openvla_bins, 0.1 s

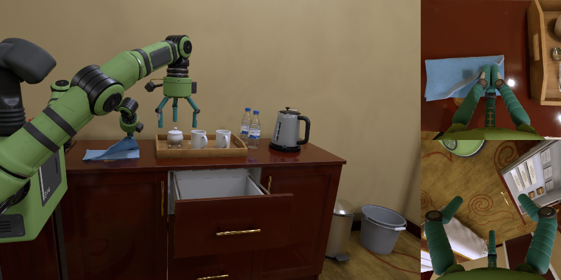R -103 -44 817, -5 96 26, -22 -27 94, 102. L -388 -22 1288, -22 50 84, 80 -40 45, 3. Camera 659, 5 -96 -26

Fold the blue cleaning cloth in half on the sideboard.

128 128 128 128 128 128 255 131 133 125 133 127 135 0
